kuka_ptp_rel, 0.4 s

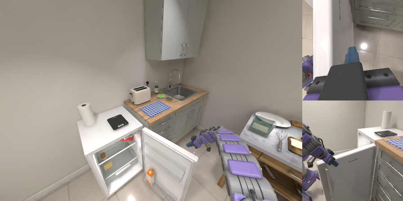R joints 56 21 -21 12 -124 -22 76, 657 -169 329, 27 49 -83, 88 -48 0, 0. Torso joints 11. Base. Camera 66 139 1076, 88 2 -47, 2 -100 0

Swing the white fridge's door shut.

PTP_REL {A1 -1.82, A2 -3.48, A3 -3.33, A4 4.79, A5 12.90, A6 1.14, A7 -12.24}
